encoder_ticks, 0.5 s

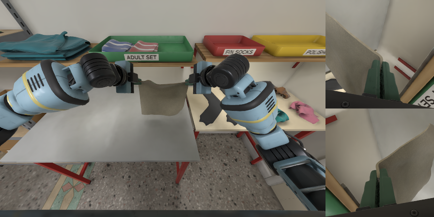R joints 81 23 -35 109 35 -87 -51, 630 -115 1027, 72 31 -61, -65 0 -76, 3. L joints 107 39 -71 109 48 -67 -28, 633 112 1029, 73 -31 -61, 64 0 77, 3. Torso joints 393. Base. Head 0 46. Camera 200 0 1298, 70 0 -72, 0 -100 0
2970,2309,1654,3291,2448,1064,1471,3,3263,2493,1246,3283,2598,1289,1732,3,393,0,0,2048,2049,2569

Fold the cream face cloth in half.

2930,2319,1644,3291,2430,1101,1469,0,3225,2502,1236,3285,2567,1316,1737,2,393,0,0,2048,2049,2569
